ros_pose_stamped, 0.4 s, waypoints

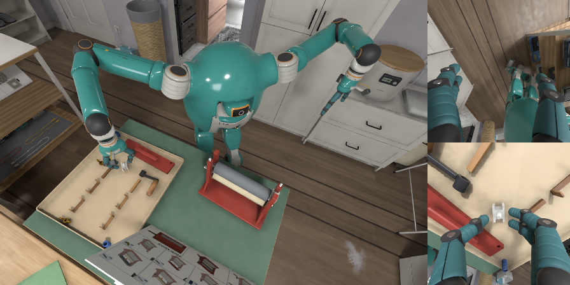R 234 -503 49, 0 0 -100, 10 -99 0, 33, tips 0 -26 145, 12 25 146, -12 24 146. L 240 420 182, 0 0 -100, 42 -91 0, 126, tips 0 75 145, 12 -74 147, -12 -74 147. Base. Camera 725 -290 782, -55 19 -81, 27 96 5
right_pose: {position: {x: 0.2342, y: -0.5030, z: 0.0494}, orientation: {x: 0.999, y: 0.052, z: -0.001, w: 0.001}}
right_gripper: {position: 0.0332}
right_thumb: {thumb_x: 0.0000, thumb_y: -0.0258, thumb_z: 0.1453}
right_index: {index_x: 0.0115, index_y: 0.0246, index_z: 0.1463}
right_middle: {middle_x: -0.0115, middle_y: 0.0242, middle_z: 0.1463}
left_pose: {position: {x: 0.2399, y: 0.4201, z: 0.1820}, orientation: {x: 0.976, y: 0.217, z: 0.000, w: 0.001}}
left_gripper: {position: 0.1261}
left_thumb: {thumb_x: 0.0000, thumb_y: 0.0751, thumb_z: 0.1454}
left_index: {index_x: 0.0115, index_y: -0.0741, index_z: 0.1465}
left_middle: {middle_x: -0.0115, middle_y: -0.0741, middle_z: 0.1465}
base: {forward: 0.0000, left: 0.0000, turn_left: 0.000}

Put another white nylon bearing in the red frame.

right_pose: {position: {x: 0.2345, y: -0.5022, z: 0.0303}, orientation: {x: 0.999, y: 0.052, z: 0.000, w: 0.001}}
right_gripper: {position: 0.0333}
right_thumb: {thumb_x: 0.0000, thumb_y: -0.0250, thumb_z: 0.1456}
right_index: {index_x: 0.0115, index_y: 0.0239, index_z: 0.1462}
right_middle: {middle_x: -0.0115, middle_y: 0.0243, middle_z: 0.1462}
